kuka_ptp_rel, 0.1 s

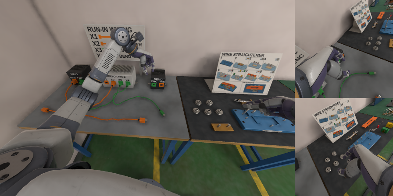R joints 40 81 -27 129 64 -68 109, 514 -307 221, 36 60 -71, 70 -68 -21, 23, tips 15 20 124, 15 73 125, 6 43 74, -10 40 66, -22 39 60. L joints 64 32 -28 88 72 -93 20, 614 160 242, -19 -34 -92, -91 42 4, 22, tips 15 -21 125, 15 -73 126, 6 -44 74, -10 -40 66, -21 -39 59. Torso joints 688. Base. Head 17 46. Camera 127 24 541, 67 21 -72, 29 -96 0

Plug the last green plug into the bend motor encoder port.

R: PTP_REL {A1 -0.02, A2 0.05, A3 0.01, A4 0.02, A5 0.02, A6 0.05, A7 0.01}
R: GRIP(22.7)
L: PTP_REL {A1 -2.33, A2 -0.11, A3 0.42, A4 1.80, A5 0.74, A6 0.92, A7 0.56}
L: GRIP(21.2)
